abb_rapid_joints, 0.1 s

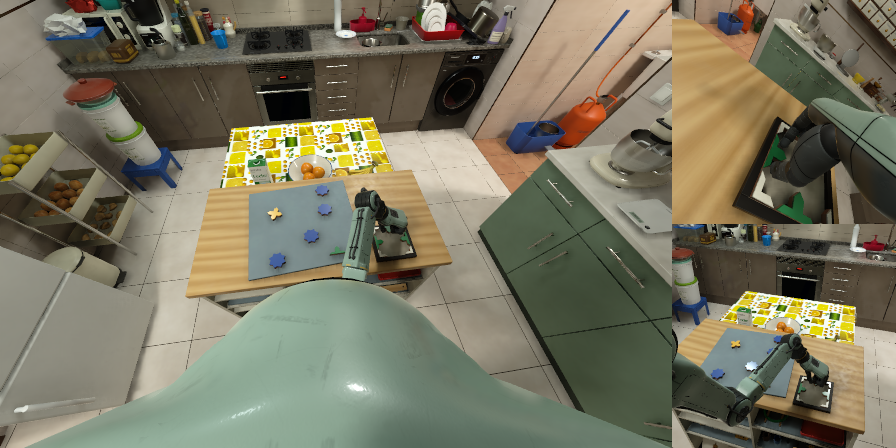R joints 13 18 85 -36 -89 68, 599 -240 32, 0 -2 -100, 9 -100 2, 16, tips 20 32 149, 20 81 150, 8 52 89, -13 48 79. Torso joints 780. Camera 100 -1 847, 54 -1 -84, -2 -100 0
MoveAbsJ [13.2,17.8,85.2,-35.8,-89.2,67.7], vmax, fine, tool0;
g_MoveTo 15.7;
Set_thumb [19.6,31.6,148.7];
Set_index [20.2,80.8,150.2];
Set_middle [8.3,52.0,89.2];
Set_ring [-13.4,48.2,79.5];
Set_torso [780.0];

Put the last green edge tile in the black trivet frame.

MoveAbsJ [13.0,18.0,88.0,-35.9,-91.8,66.1], vmax, fine, tool0;
g_MoveTo 15.6;
Set_thumb [19.4,31.8,148.7];
Set_index [19.6,81.2,150.6];
Set_middle [8.2,52.2,89.8];
Set_ring [-13.4,48.2,79.6];
